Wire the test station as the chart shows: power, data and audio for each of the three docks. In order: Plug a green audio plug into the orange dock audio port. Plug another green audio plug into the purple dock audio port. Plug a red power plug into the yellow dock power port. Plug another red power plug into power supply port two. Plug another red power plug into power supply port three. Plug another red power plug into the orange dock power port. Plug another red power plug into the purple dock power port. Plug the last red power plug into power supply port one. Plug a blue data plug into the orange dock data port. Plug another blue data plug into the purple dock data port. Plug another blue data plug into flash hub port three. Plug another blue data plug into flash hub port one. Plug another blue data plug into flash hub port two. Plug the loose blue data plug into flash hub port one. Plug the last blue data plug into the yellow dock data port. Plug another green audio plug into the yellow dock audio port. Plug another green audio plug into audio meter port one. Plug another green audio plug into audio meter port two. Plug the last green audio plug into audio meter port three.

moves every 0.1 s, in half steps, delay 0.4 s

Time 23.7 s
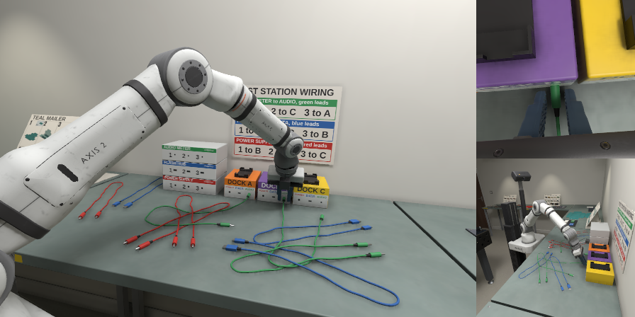C511 R546573448511589544597500477021e476484365

R471462461500534500500
R463466458499546502500
R458472455499554502500
R455480455498558499500
R453484456498560499500
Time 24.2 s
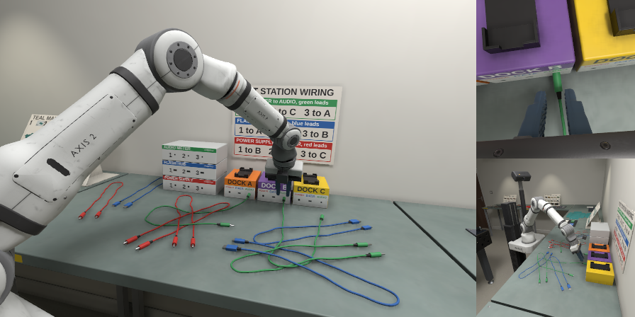C511 R544565443514589543595500469023e471477360

R453488456499560502500
R454492454499560502500
R454494454498560499500
R451494455498562499500
R451494455500562500500
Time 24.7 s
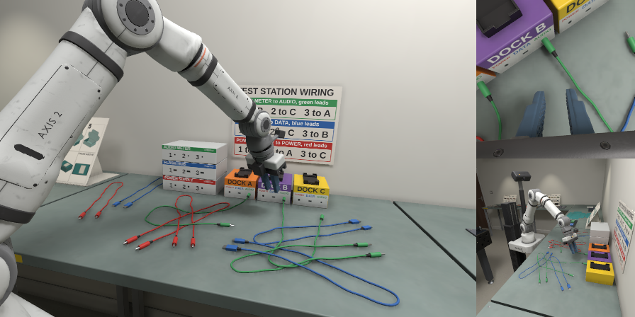C511 R532558431533589532569500428024e455464352

R451496455500560500500
R451498455499560502500
R451498455499560502500
R449500454500560500500
R449500454500560500500
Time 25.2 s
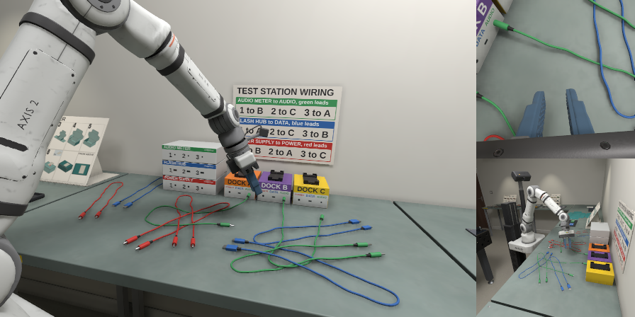C511 R519556419545589509519500402024e444458349

R449502454499562502500
R448504455499560502500
R448504455500560500500
R448504455500560500500
R448506455499560502500
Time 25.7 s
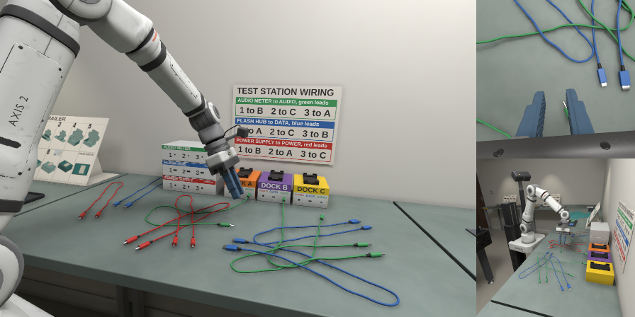C511 R505556407543589484464501407024e438456347

R447508457499560502500
R450510459499558502500
R455512462499554502500
R464516471498546499500
R473518479498536499500
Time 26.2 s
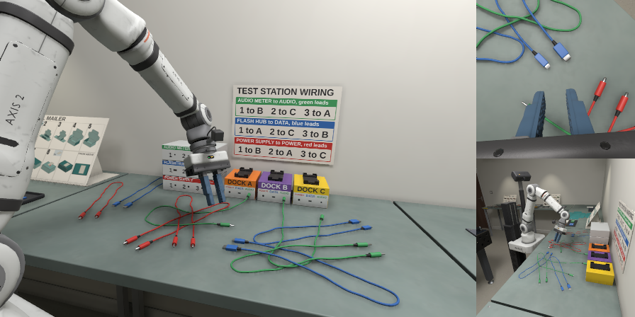C511 R491557394527589464419500441024e436455346

R485516487499524502500
R495512494501512503500
R499506497500504500500
hold
hold
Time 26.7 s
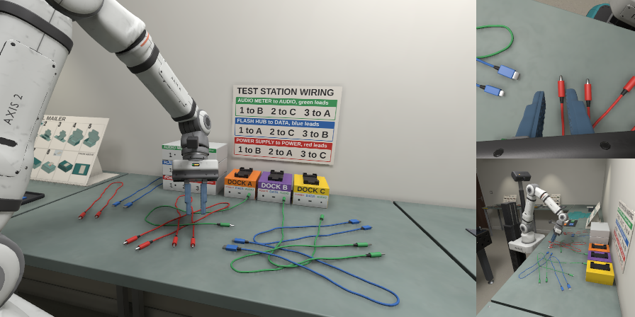C511 R480561386508589455401501483024e437455346

hold
R498508503502498501500
R497520505
R496536502502496501500
R496548499503494499500
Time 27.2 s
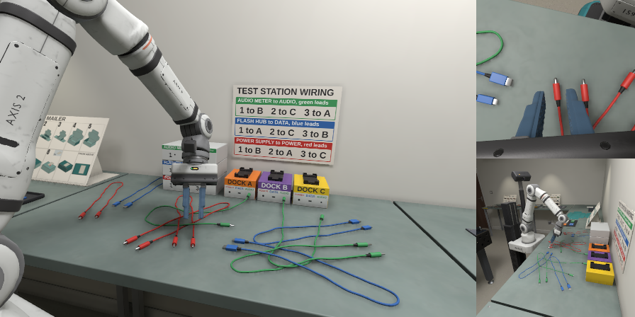C511 R479563385505589455401500489024e438455346

R497546493
R502538487500498500500
R502526487
R501516491
hold
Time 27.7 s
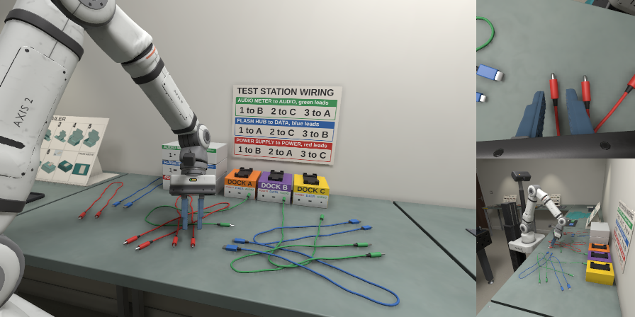C511 R478572385506590456401500486024e439457349

hold
R500500500500500500476
hold
hold
hold
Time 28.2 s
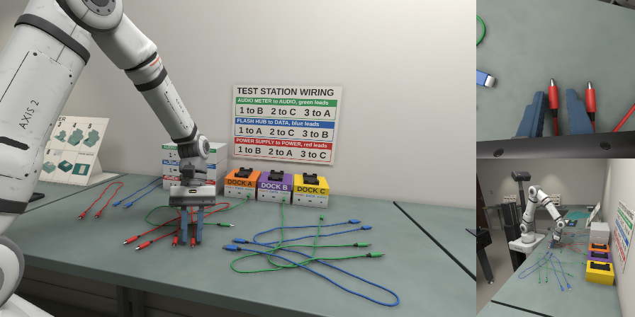C511 R479577383506590456401500485024e441458351

hold
hold
hold
hold
R500490500
R502480501
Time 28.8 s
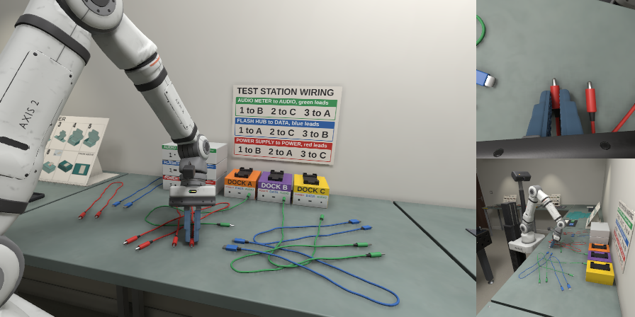C511 R479577383506590456401500485009e441458351

R505464503500496500500
R511450505500490500500
R521440512500480500500
R533438520500468500500
R545446530500456500500
R553456536500446500500
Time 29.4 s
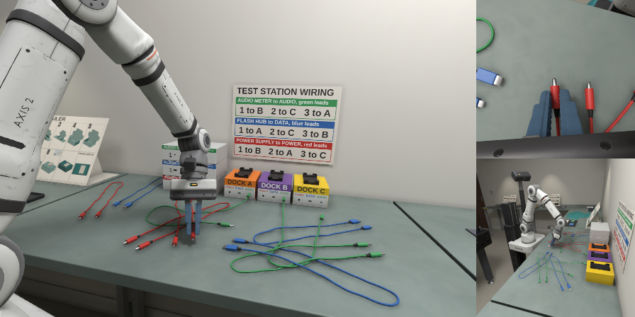C511 R480571383507590456401500483009e440457349

R560466540500442500500
R564474541501442498500
R565480544501442498500
R565484544500442500500
R565490544500440500500
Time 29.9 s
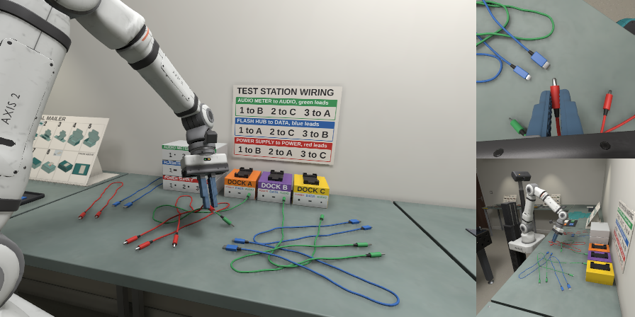C511 R491557391523590462415499447009e437455344

R566492545501440498500
R565494547501442498500
R565498547503442499500
R565500547502442501500
R565502544500442500500
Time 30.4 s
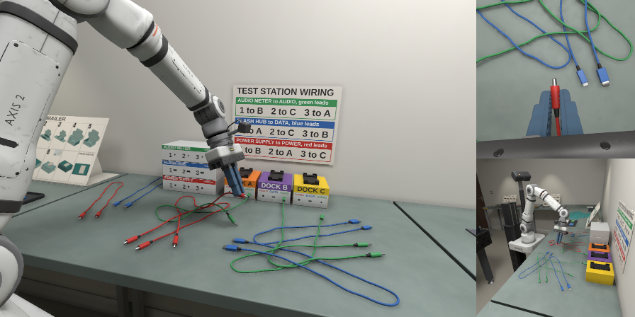C511 R509552402539590480456499410009e439455345

R563506545501440498500
R563510545503440499500
R563512545502442501500
R563516545502442501500
R561520546503440499500
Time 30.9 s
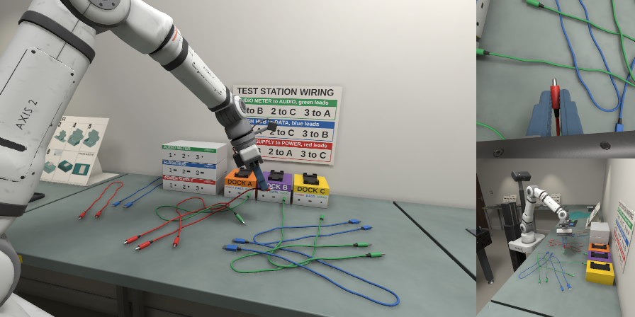C511 R526552415544590504510499400009e446458348

R559522545503440499500
R556530543501440498500
R551536542501440498500
R543542539502442501500
R536546536502446501500
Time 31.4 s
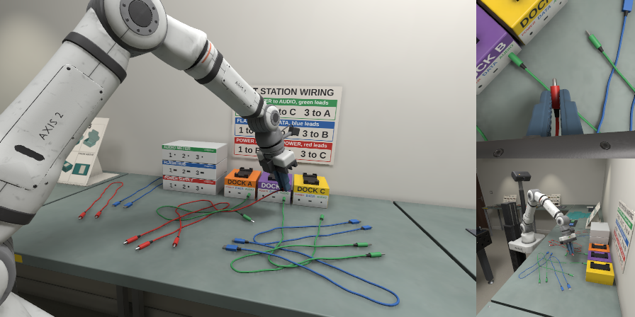C511 R544556427535590527561500421009e459465352

R524544528503454499500
R513538521501464498500
R505526511501476498500
R503516507500488500500
R501506503500496500500
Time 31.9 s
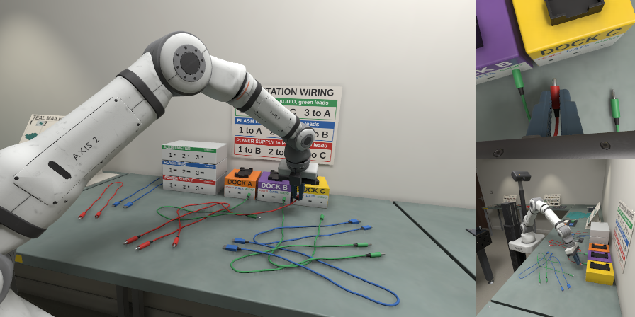C511 R556567438516590542593501463009e476480359

hold
hold
hold
hold
hold
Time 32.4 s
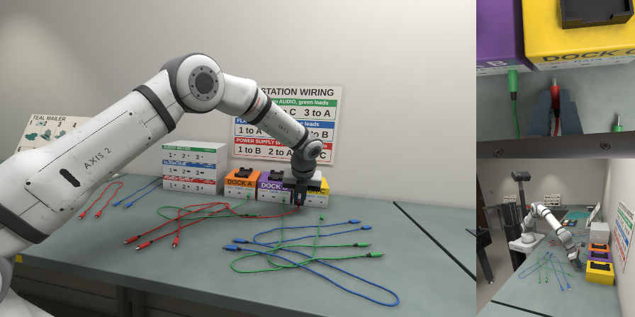C511 R557573440510589544597500477009e481487362

hold
hold
R501500503
R503500507
R503500509
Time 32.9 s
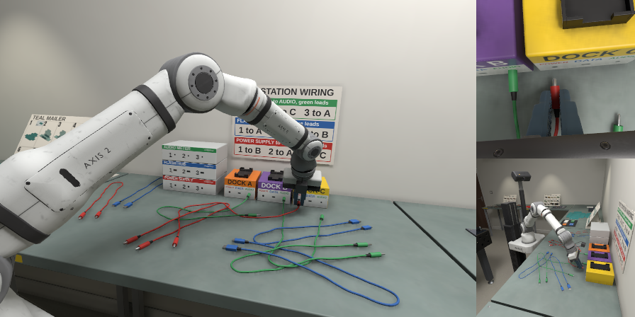C511 R557573440510589544597500477009e481487362

R503500509
R503498509
R504498508
R503500507
R502500508
R502500508
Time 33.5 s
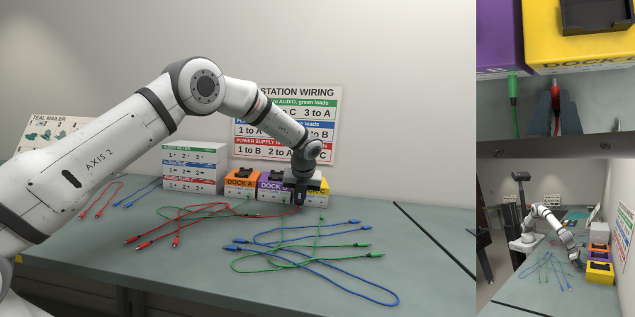C511 R558573442510589544597500477009e482489363

R502500511
R503500514
R504500515
R503500517
R504500519
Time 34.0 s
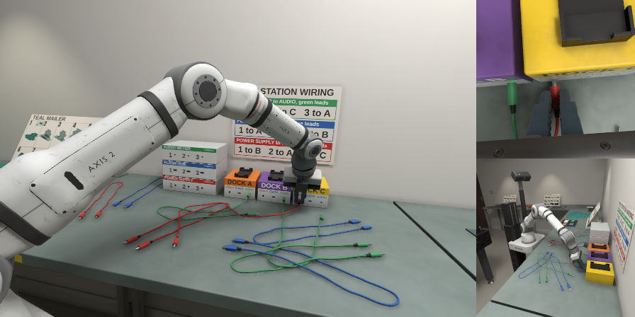C511 R558573444510589544597500477009e482490364

R504500522
R504500522
R505500518
hold
R503500514
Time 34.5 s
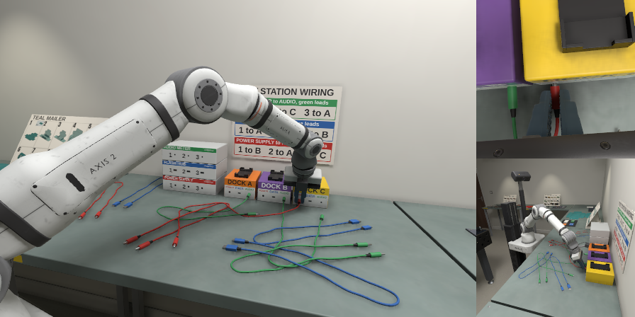C511 R559573445510590542597500477009e483492365

R502500511
R501500506
R501500503
R499500502
hold
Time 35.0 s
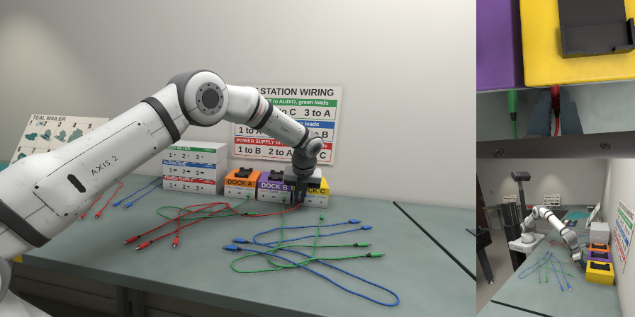C511 R559573446509590542597501477009e483493366

hold
hold
hold
R499500502502500501511
hold
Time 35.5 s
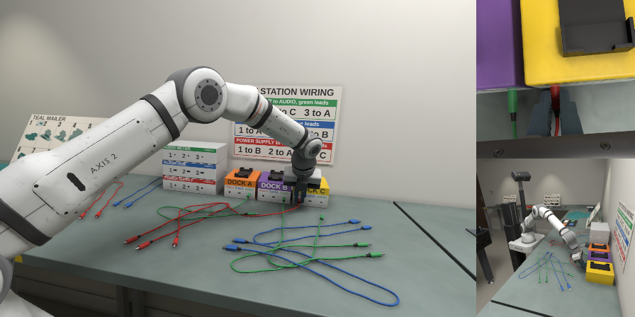C511 R559573446510589544597500477009e483492365

hold
hold
R501496496
R498488492
R490474483500498500500
R475460473500494500500
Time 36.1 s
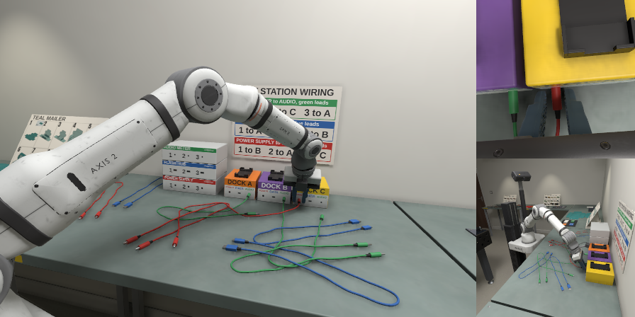C511 R559573446510589544597501477020e483492365

R458452462500486500504
R438454456500474500500
R425464454500460500500
R417474455500448500500
R411482457500440500500
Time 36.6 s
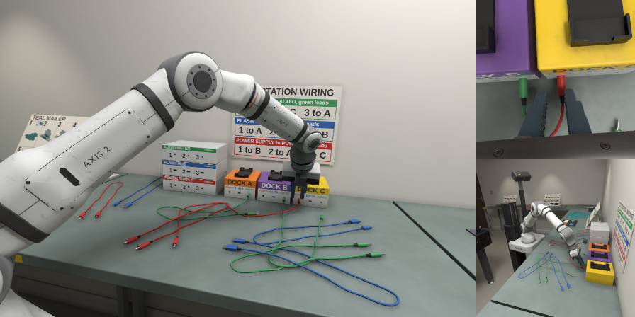C511 R555566442509589545598500480020e480487362

R409486455500438500500
R409488455499438502500
R409492455499436502500
R409494455499436502500
R409496455499438502500
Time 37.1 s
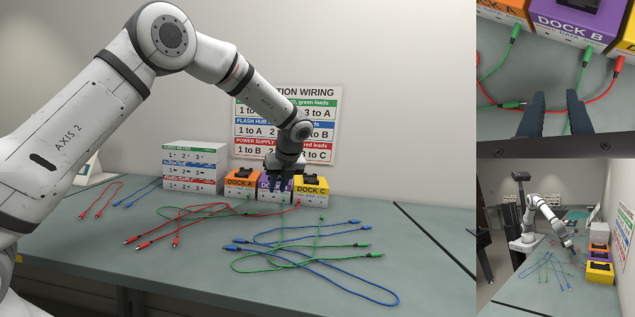C511 R534558429490589544597499524024e470472352

R409496455500438500500
R411498454500436500500
R409498453499436502500
R411500454499436502500
R411502454499438502500
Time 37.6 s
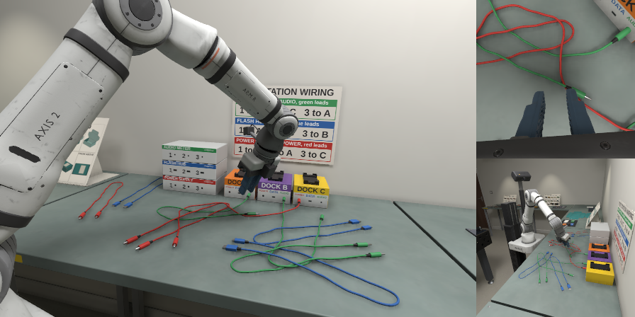C511 R509557417467589531568499573024e462465347

R411502454499438502500
R413502453500438500500
R413502453500438500500
R413504453499438502500
R413506453499438502500
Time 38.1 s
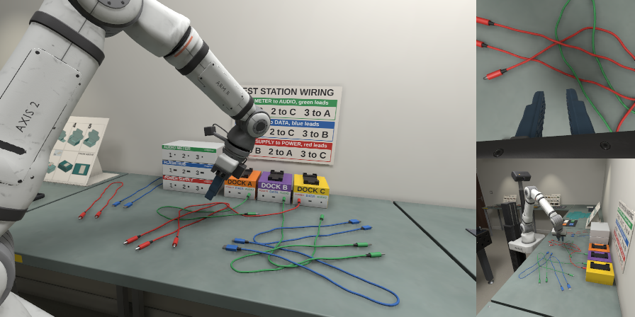C511 R485557405456589508516499599024e452459345

R415508454500438500500
R420510458500440500500
R431514463499446502500
R445516470499456502500
R461516479500470500500
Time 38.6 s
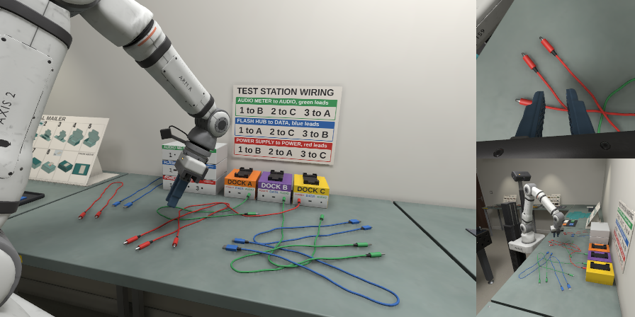C511 R461558392459589482458500591024e440454341

R479516488500482500500
R491512496500492500500
hold
R498500499
hold
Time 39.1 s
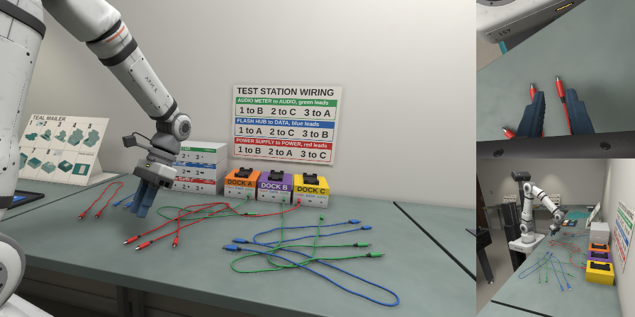C511 R445562384470589466425500566024e430452338

hold
R501508503500498500500
R501520506500496500500
R499536509503494499500
R497548505503494499500
R492546497501496498500
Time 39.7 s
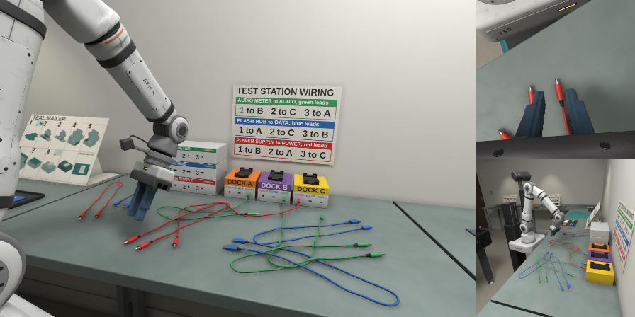C511 R444563384471589466424500565024e430452338

R490540493
R491526492
R496516492
R498506496
hold
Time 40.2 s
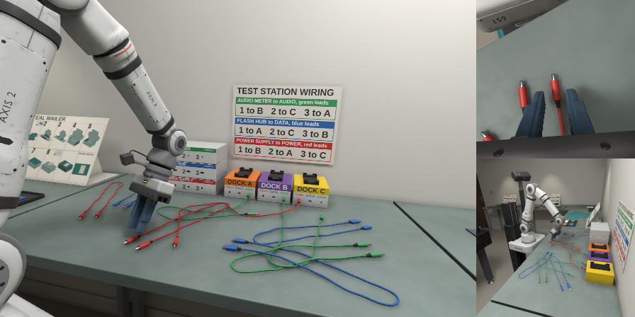C511 R444573385473590465421500561024e432454345

hold
R500500500500500500476
hold
hold
hold
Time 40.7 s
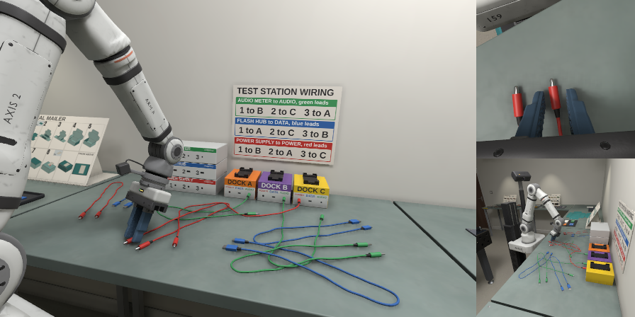C511 R442577383473590465421500561024e433455347

hold
hold
hold
hold
R500492500
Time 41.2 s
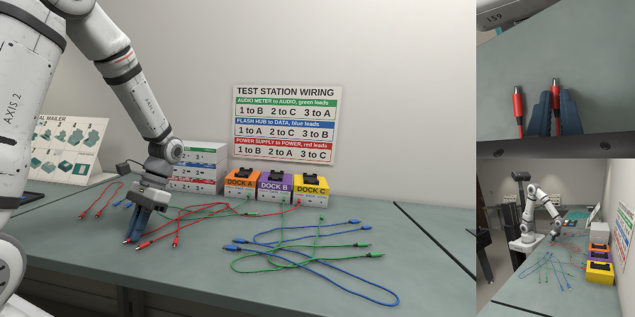C511 R442577383473590465421500561010e433455347

R500482500
R501466503500504500500
R500452507500510500500
R502440518500522500500
R504438529500534500500
R507444543500546500500
R507452553500556500500
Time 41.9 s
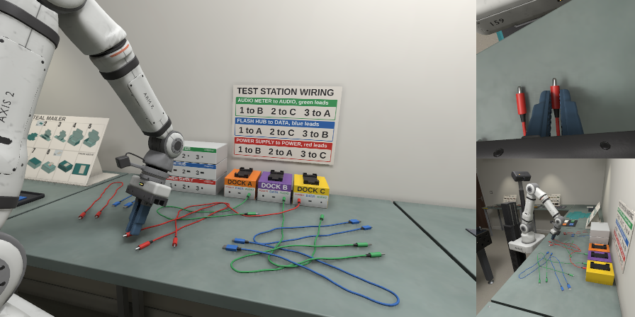C511 R442572384472590466422500563010e432454344

R508462563500562500500
R509472569500562500500
R509480572500562500500
R511484573500562500500
R512488571500562500500
